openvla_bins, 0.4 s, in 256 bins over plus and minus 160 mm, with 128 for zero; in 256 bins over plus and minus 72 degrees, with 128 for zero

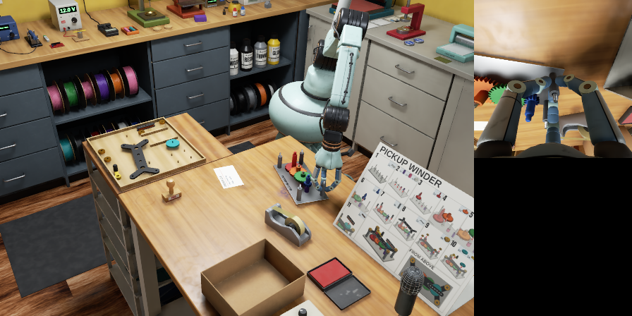R 293 97 1601, -7 87 49, -5 48 -87, 10, tips 0 -11 145, 11 7 146, -13 8 145. Base. Camera 1824, 1 -83 -56

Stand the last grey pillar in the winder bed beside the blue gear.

127 129 128 128 128 128 22 128 122 130 137 131 131 119 133 133 128 128 128
